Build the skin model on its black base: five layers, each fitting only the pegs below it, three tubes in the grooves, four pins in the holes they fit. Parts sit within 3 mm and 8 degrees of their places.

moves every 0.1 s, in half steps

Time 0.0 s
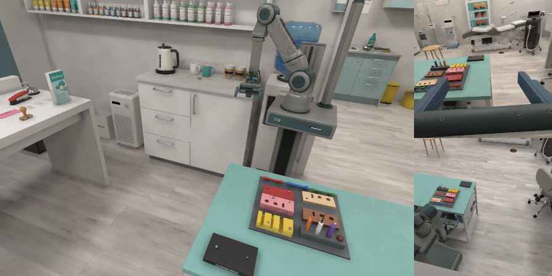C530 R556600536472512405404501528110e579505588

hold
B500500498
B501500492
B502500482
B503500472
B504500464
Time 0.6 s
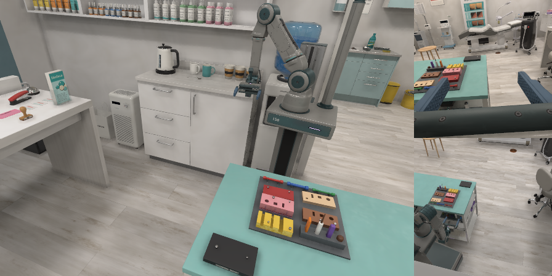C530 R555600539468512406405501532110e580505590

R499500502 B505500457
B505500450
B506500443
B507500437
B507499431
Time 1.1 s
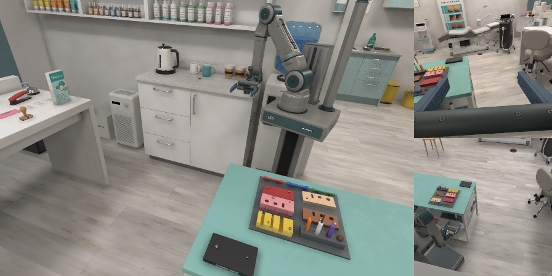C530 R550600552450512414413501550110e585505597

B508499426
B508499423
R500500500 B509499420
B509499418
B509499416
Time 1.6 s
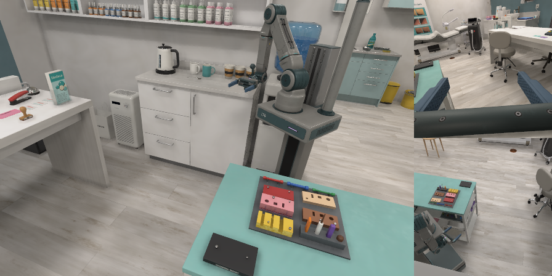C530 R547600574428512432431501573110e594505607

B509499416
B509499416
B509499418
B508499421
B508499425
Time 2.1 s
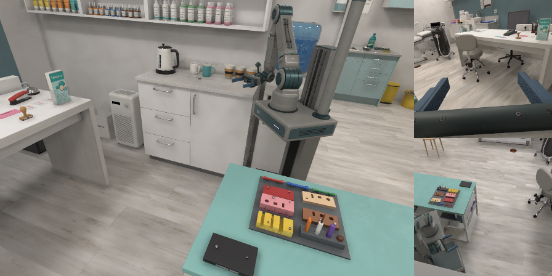C530 R552600596411512457457501590110e606505614

B508499429
B507499434
B506499440
B506499447
B505499454
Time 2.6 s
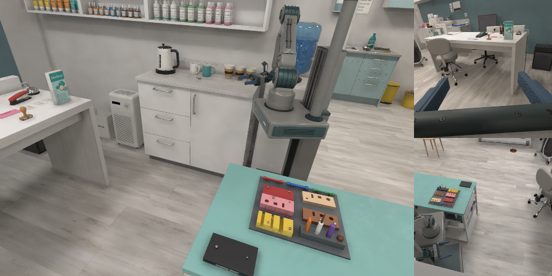C530 R560600612403512480480501598110e616505616

R498500499 B504500462
B503500469
B502500477
B501500486
R499500498 B501500494
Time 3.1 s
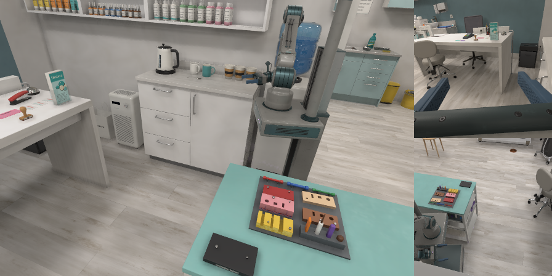C530 R565600619401512490490501599110e621505617

B504500499
B510500500
B518500501
B526500501
B533500502
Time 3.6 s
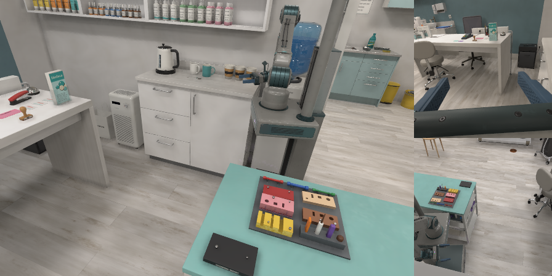C530 R558600619401512491491501600110e614505617

B539500502
B545500502
B551500502
B557500501
B561500501
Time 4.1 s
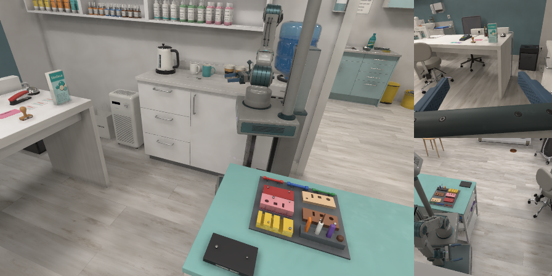C530 R532600621401512490490501600110e589505619

B564500500
B567500500
B570500500
B572500500
B573500500
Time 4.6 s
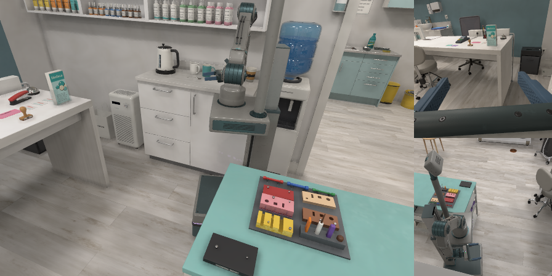C530 R495600624401512490490501600110e552505622

B572500500
B571500500
B570500500
B568500500
B564500500
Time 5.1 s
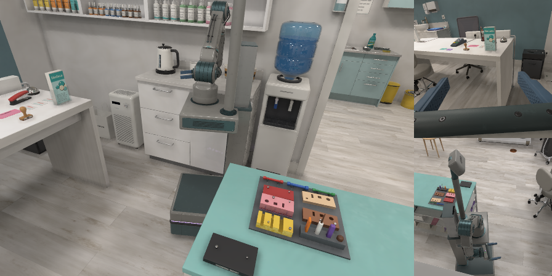C530 R457600627401512490490501600110e514505625

B560500499
B556500499
B551500500
B545500500
B538500500
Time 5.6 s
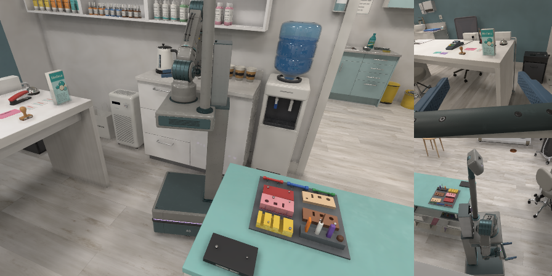C530 R428600629401512490490501600110e485505627

B531500500
B525500500
B518500500
B510500500
hold
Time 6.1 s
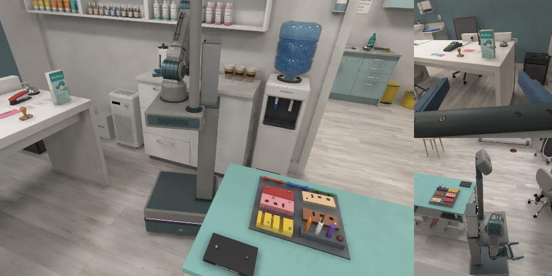C530 R416600630401512490490501600110e473505628

B501500502
B502500506
B504500511
B505500516
B506500520
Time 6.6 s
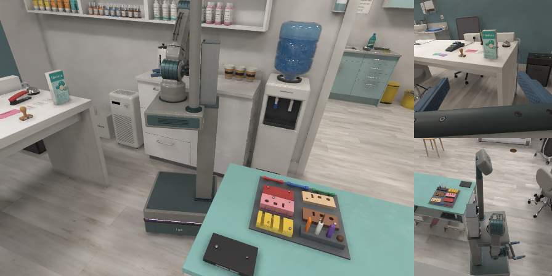C530 R413600628402512487487501599110e470505628

B507500524
B509500528
B511500532
B512500535
B513500539
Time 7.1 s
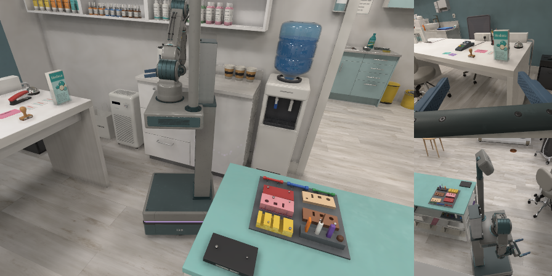C530 R401600622403512477477501597110e458505628

B514500543
B515501548
B516501551
B517501554
B519501557
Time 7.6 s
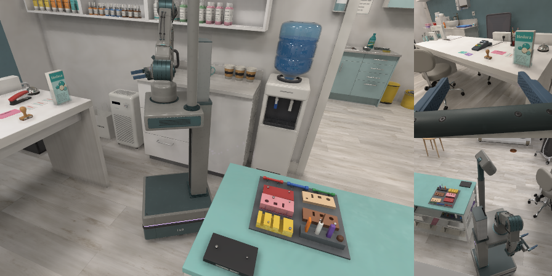C530 R385600608409512460460501592110e439505624

B520501561
B521501564
B521501567
B522502570
B523502573
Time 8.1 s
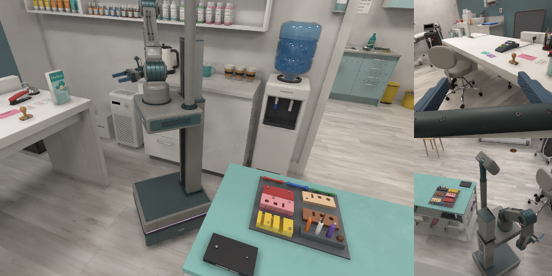C530 R366600586421512440439501580110e416505614

R499500498 B524502574
B525502575
B526502578
B526502580
B527502582
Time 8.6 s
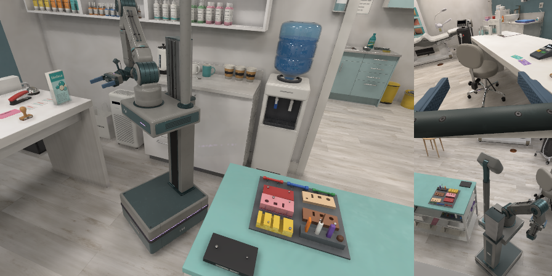C530 R351600554441512420419501559110e391505595

B527503583
B528503585
B528503585
B528503584
B528503586
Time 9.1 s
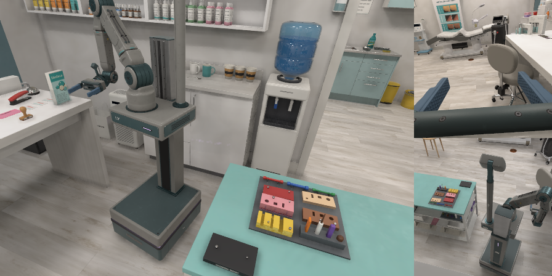C530 R347600515470512405405501531110e371505567

B529503586
B529503586
B529503586
B529503587
B529503587
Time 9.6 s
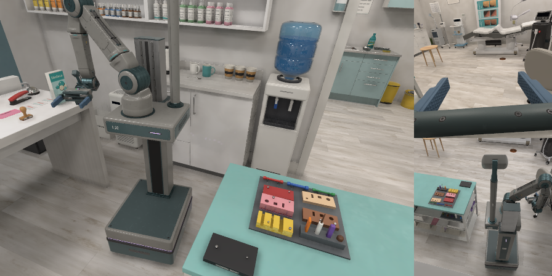C530 R355600476502512401400501498110e361505532

B528503586
B528503585
B528503585
B528503584
B527503583
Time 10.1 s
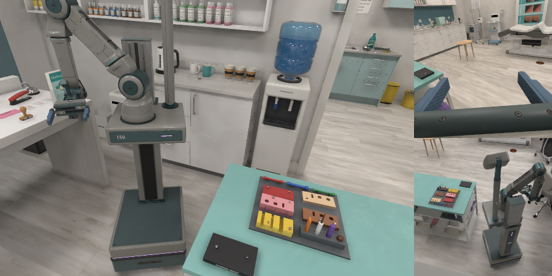C530 R375600441534512407406501466110e363505497

B527503581
B527503580
B526503578
B525503576
B524503573
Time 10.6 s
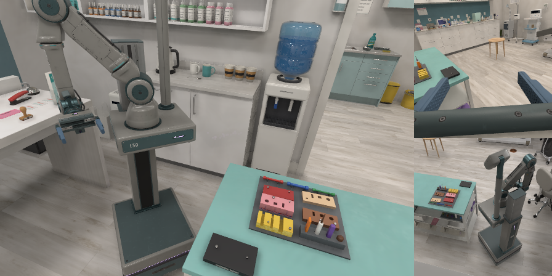C530 R404600416561512422421501439110e375505466

B524503571
B523503568
B522503565
B521502562
B520502559
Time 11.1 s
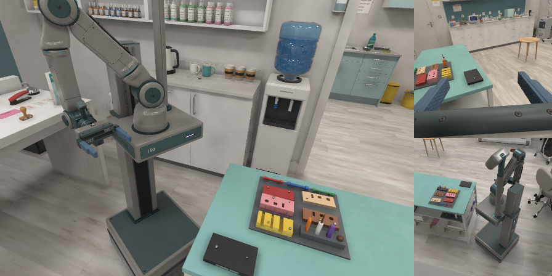C530 R434600403580512441440501420110e393505443

B519502556
B518502554
B517502551
B516502547
B515502544
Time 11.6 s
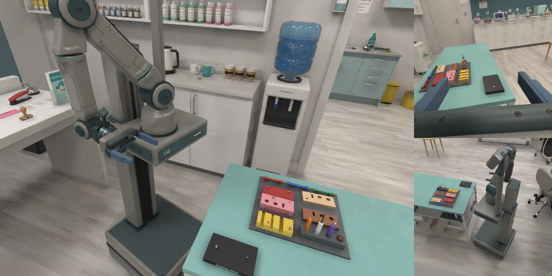C530 R459600398590512459459501409110e411505428

B514502540
R498500499 B513502537
B512502533
B510502530
B509502527
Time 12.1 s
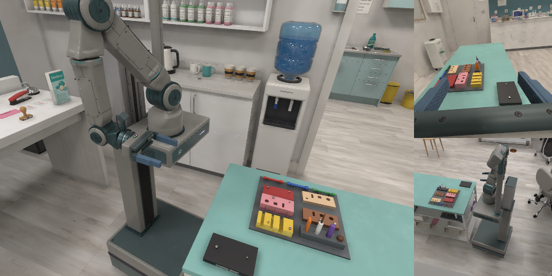C530 R477600398595512473472501404110e425505421

B507502524
B506501521
B505501517
B504501515
B503501511
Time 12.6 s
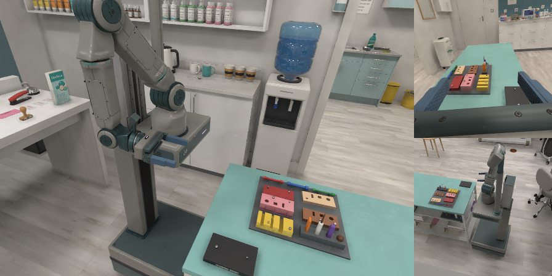C530 R486600399597512479479501402110e432505418

hold
hold
hold
R520504489500500500460 B500500500
R542510477501500502460
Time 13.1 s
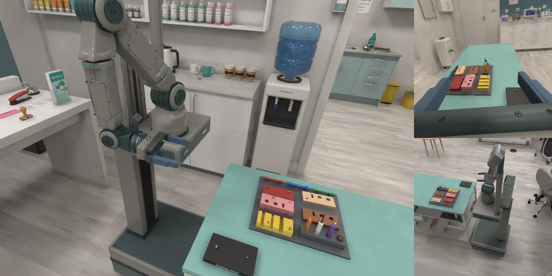C530 R488600398597512480480501402108e434505417

R564518464502500509460
R579522458502502513460
R590526455503502520460
R594530454504504524462
R598534457505504524500
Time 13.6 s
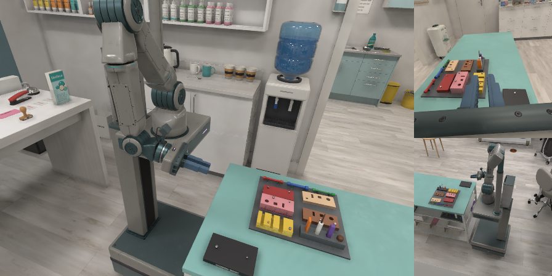C530 R510606387594526480479501402000e449504411

R598534464505504524500e569494493
R600536470505504526500e568496495
R600538477505504526500e572500496
R601540487505502524500
R600542500505502524500
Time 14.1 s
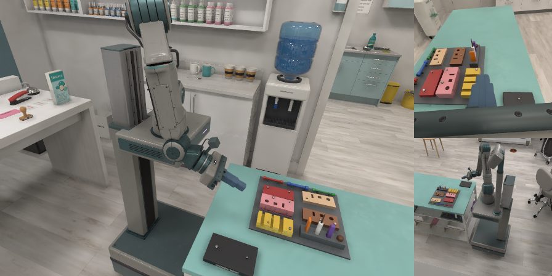C530 R537616379586547480477501403000e468505409

R597544517505504526500
R592546535505504526500
R580548554504504524500
R570548568504502524500
R558546581505502524500
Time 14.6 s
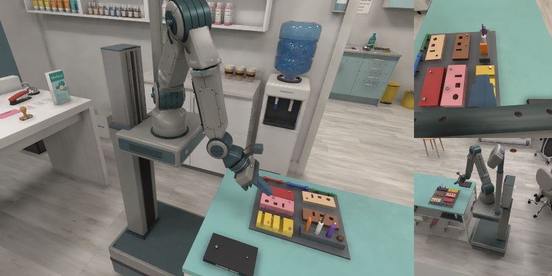C530 R560629390573566481474500403000e492507412

R552544588507504525500
R547546590507504525500e601504568
R547546588505502524500e608508587
R547546582505502520500e610516602
R547546574503502518500e603524606
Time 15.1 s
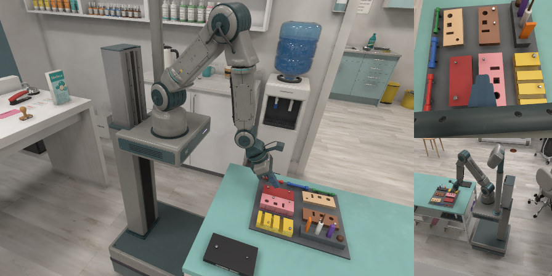C530 R574642413557581484472501404000e520509431

R539546559e583530588
R532540540500500506500e561532561
R517526520e537522538
R507510506e517510521
Re505502510
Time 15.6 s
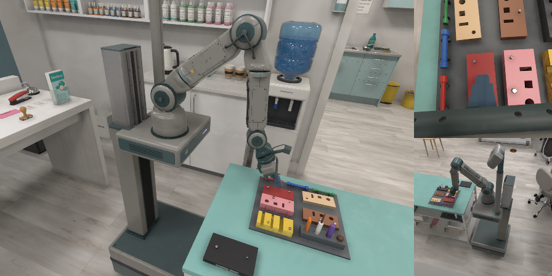C530 R581650422551584484471500404000e534515446

hold
hold
hold
R504516501e515514506
R508530502e529530515
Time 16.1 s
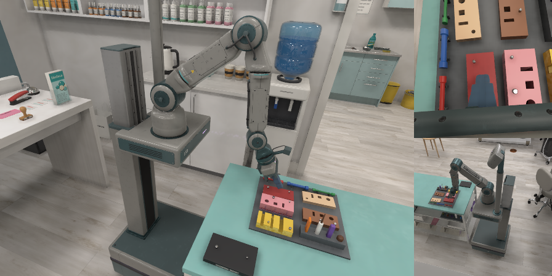C530 R581652422552584484471500404000e535517447

R508534500e534534520
R506530500e529530521
R504522499e522524517
R502514501e516516517
R500506506e511508520
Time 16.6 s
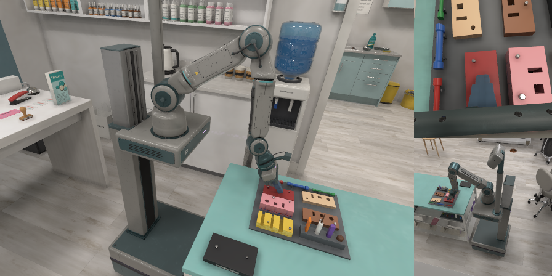C530 R583658422552584484471500404000e542523452

R502508513e510508524
R503508520502500501500e509508526
R503506518e509506526
R503500511e504500522
R500494506e499494516
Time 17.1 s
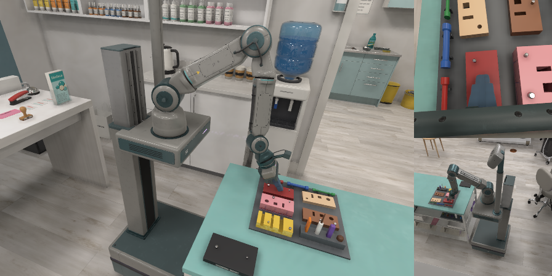C530 R584657426552584485471500404000e544524458

R486484506e494486521
R475476507e490482528
R481482507e495488526
Re499498516
hold
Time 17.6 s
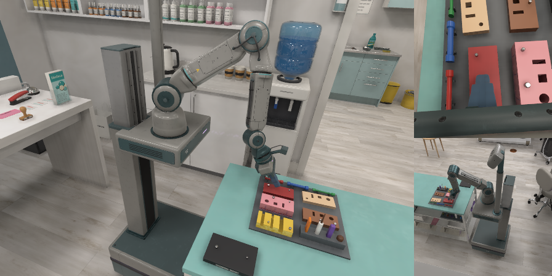C530 R580654427552584485471500404000e542521464

hold
hold
R500500500500500500540
R500500500500500500540
R498500499500500500540
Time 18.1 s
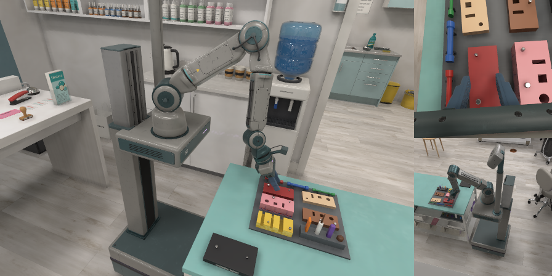C530 R580654427552584485471500404054e542521464

R498500499500500500528
hold
hold
R504508499500502500500
R509524496500504500500
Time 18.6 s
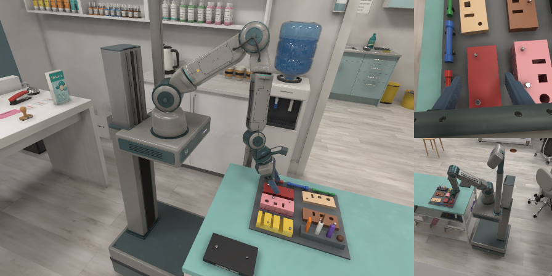C530 R581655427552584484470500405068e543522464

R512534495498504501500e527538520
R512532495e526538526
R507520498500500500500e518528516
R503510497
hold
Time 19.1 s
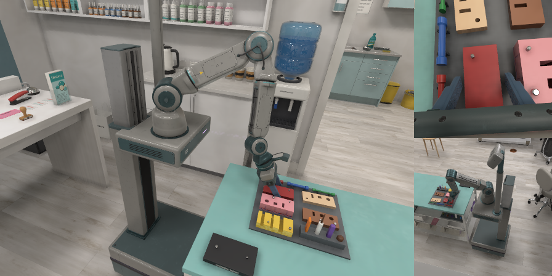C530 R583661425551584483469500405068e548529468

hold
R499500502
hold
hold
R500500500500500500478
hold
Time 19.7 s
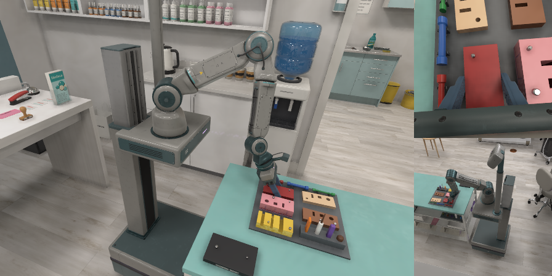C530 R583661426551584483469500405055e548530468

hold
hold
R500484500
R499458498
R489434487
R477420471
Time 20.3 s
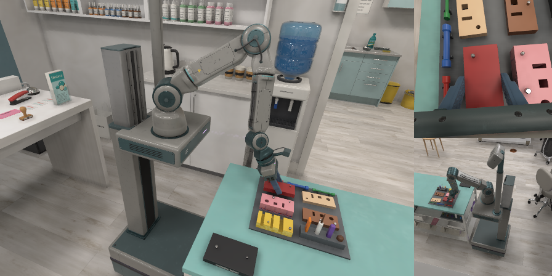C530 R582653425551584483469500405055e543522467

R462424452
R448442435
R440462425500502500500
R438480420
R436492417
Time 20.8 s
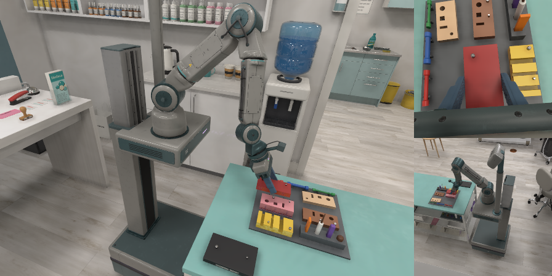C530 R568640408551584483468499405055e530510452

R434500417
R432506416500502500500
R434510419
R436514419
R434516417501502498500
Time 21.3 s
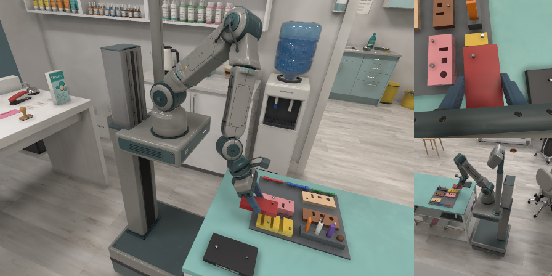C530 R550642385551584482468499405055e526513434

R434518417
R434518419
R437520422
R440524425500502500500
R450528436
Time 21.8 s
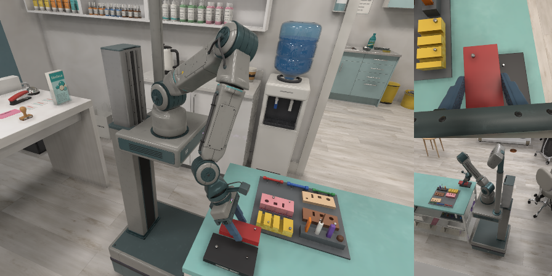C530 R532647364551584482467500406055e521522415

R463528454
R479522473
R491510489
hold
R500500500
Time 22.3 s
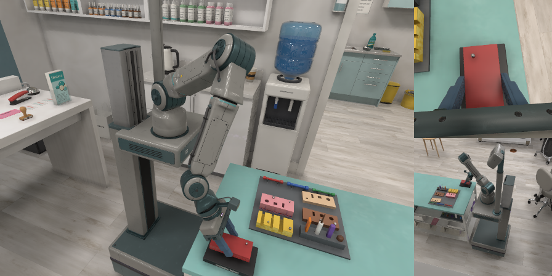C530 R527652357551584482466500406055e519528408

hold
hold
hold
R502510499499500502500
R505520495498502501500
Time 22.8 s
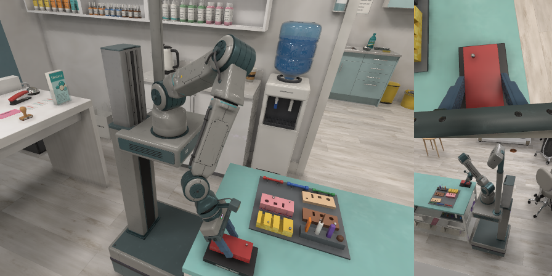C530 R527654357550584482466500406055e519528408

R505522497
R502518501
R500516500
R498514499
hold
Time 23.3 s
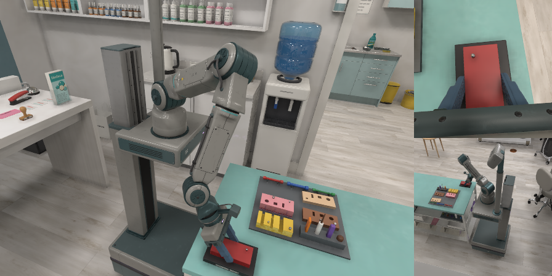C530 R528658356550584481466499406055e521533406

hold
R500500500500500500500
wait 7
R500500500500500500514
R500500500500500500512
hold
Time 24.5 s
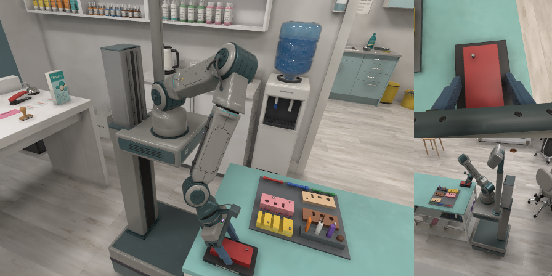C530 R528658356550584481466499406069e520533406

hold
R498494501
R494472507
R498454516499500502500
R527458537501498502500
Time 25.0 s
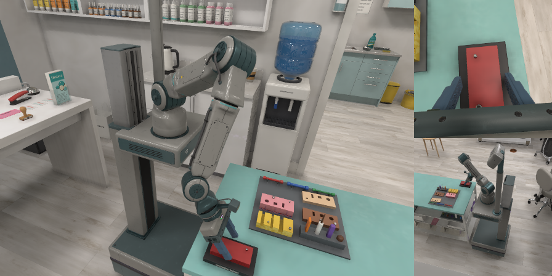C530 R527653358550584481465499406067e519528409

R563472556503498505500
R580486562502498507500
R582492563503500505500
R582496563503500505500
R584500562502498507500
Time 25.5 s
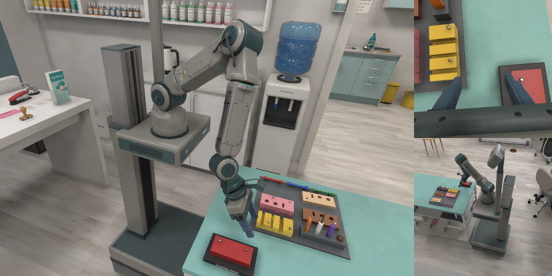C530 R547649374546587483466500406067e526520424

R583504559502498507500e533496553
R577508551503498505500e531502544
R562514539
R543518525
R521514512
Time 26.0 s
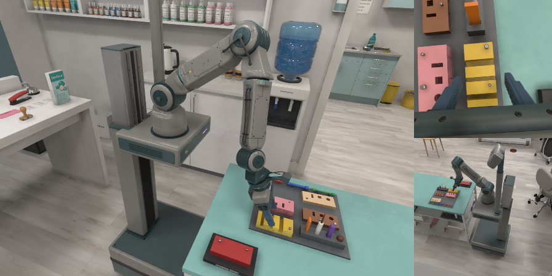C530 R565651386543589485468500405067e534521434

R509504505500500500500
hold
hold
R500504500
R503520497
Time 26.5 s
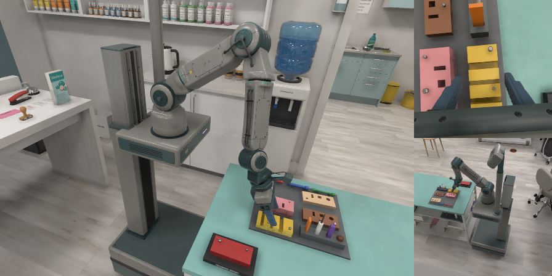C530 R566652386543589485468500405067e535522435

R506536493
R508540494
R509532496
R506518500
R502508499
